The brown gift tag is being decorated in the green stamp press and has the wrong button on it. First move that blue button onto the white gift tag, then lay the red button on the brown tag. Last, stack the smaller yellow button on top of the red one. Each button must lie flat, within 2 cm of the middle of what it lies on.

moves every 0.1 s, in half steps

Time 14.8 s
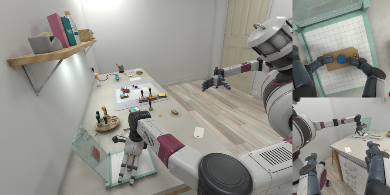C525 R603597456451507413413506549126t500425645i523574647m500574647r477574647e710579501 L467634358470595499511505599034t500527629i523398629m500475631r477398629e532581296

hold
hold
Lt500496500m500505500
L502502500
Lm500505500
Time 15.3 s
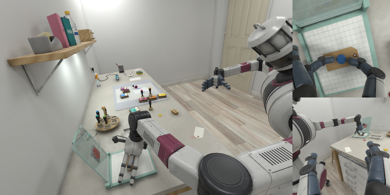C525 R603597456451507413413506549126t500425645i523574647m500574647r477574647e710579501 L467634358470595499511505599028t500524629i523398629m500478631r477398629e532581295

Lt500497500m500505500
Lm500505500
Lt500497500m500505500
Lt500497500m500505500
Lt500496500m500505500
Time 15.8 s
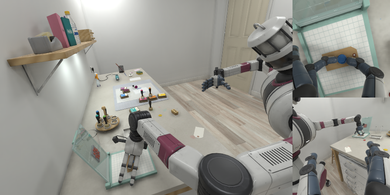C525 R603597456451507413413506549126t500425645i523574647m500574647r477574647e710579501 L467634358470595499511505599019t500521629i523398629m500485631r477398629e532581295

Lt500500499i500501501m500503499r500501501
Lt500499499i500504504m500504497r500504504
Li500506505r500506505
Lt500498499i500506505r500506505
Li500506505r500506505
